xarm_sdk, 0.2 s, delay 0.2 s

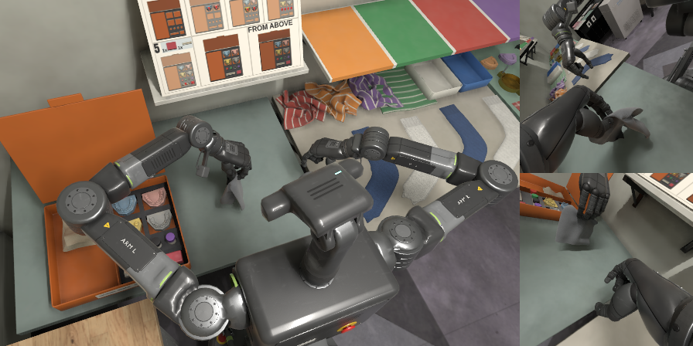R 368 -211 937, -1 18 -98, 76 64 11, 28, tips 15 17 124, 15 76 126, 6 43 74, -10 40 66, -22 40 59. L 403 32 966, 1 0 -100, 27 96 0, 0, tips 16 -41 123, 21 -56 125, 4 -56 125, -13 -51 122, -28 -52 109. Base. Camera -114 215 1901, 46 -23 -86, -34 -94 7
right.set_servo_cartesian([367.7, -211.0, 936.7, 173.8, -8.0, 131.0])
right.set_gripper_position(246)
right.move_thumb(14.6, 17.1, 124.0)
right.move_index(15.5, 76.3, 125.6)
right.move_middle(5.9, 43.4, 74.4)
right.move_ring(-9.9, 40.1, 65.7)
right.move_little(-21.7, 39.6, 59.0)
left.set_servo_cartesian([403.5, 32.2, 966.3, 179.8, 0.4, 164.2])
left.set_gripper_position(4)
left.move_thumb(15.9, -40.5, 123.0)
left.move_index(21.4, -56.0, 125.0)
left.move_middle(4.5, -56.0, 124.9)
left.move_ring(-12.9, -50.7, 121.6)
left.move_little(-27.7, -52.3, 109.1)
base.move(0.0, 0.0, 0.0)

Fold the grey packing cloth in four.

right.set_servo_cartesian([367.7, -210.8, 936.9, 173.8, -7.9, 131.0])
right.move_index(15.1, 76.1, 125.5)
right.move_middle(5.7, 43.8, 74.0)
right.move_ring(-9.9, 40.0, 65.7)
right.move_little(-21.2, 39.8, 58.6)
left.set_servo_cartesian([396.5, 94.3, 972.4, 179.9, 0.5, 171.8])
left.set_gripper_position(0)
left.move_thumb(16.9, -55.4, 117.0)
left.move_index(20.6, -46.6, 121.6)
left.move_middle(4.6, -51.3, 122.7)
left.move_ring(-12.8, -51.4, 121.6)
left.move_little(-27.6, -52.2, 109.1)
base.move(0.1, 0.0, 0.0)
